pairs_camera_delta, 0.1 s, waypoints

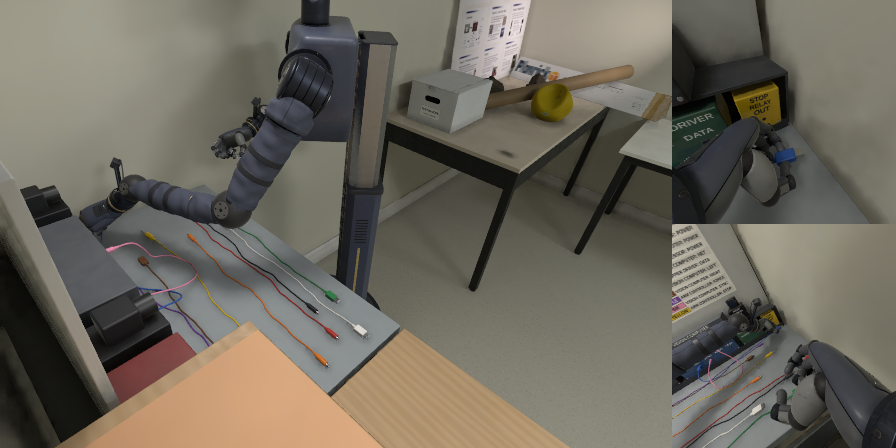R -350 -209 1309, 1 92 -40, -100 -2 -8, 13, tips 17 27 107, 17 67 108, 6 43 74, -10 40 66, -21 39 59. L -699 0 1192, -36 40 85, 82 -30 49, 5, tips 18 -32 106, 18 -60 109, 6 -44 65, -10 -42 58, -21 -41 53. Base. Camera 786, 6 -81 -59

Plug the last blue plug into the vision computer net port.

R: position x=+0 y=-1 z=+0 rotation rx=+0.1 ry=+0.2 rz=+0.1 grip=+1 thumb thumb_x=+0 thumb_y=+0 thumb_z=+0 index index_x=+0 index_y=+0 index_z=+0 middle middle_x=+0 middle_y=+1 middle_z=-1 ring ring_x=+0 ring_y=+0 ring_z=+0 little little_x=+0 little_y=+0 little_z=+0 | L: position x=+29 y=-27 z=-36 rotation rx=+0.7 ry=-10.1 rz=-7.4 grip=-5 thumb thumb_x=+0 thumb_y=-3 thumb_z=-2 index index_x=+1 index_y=+6 index_z=-3 middle middle_x=+0 middle_y=+0 middle_z=-1 ring ring_x=+0 ring_y=+0 ring_z=+0 little little_x=+0 little_y=+0 little_z=-1 | base forward=+0 left=+0 turn_left=+0.0
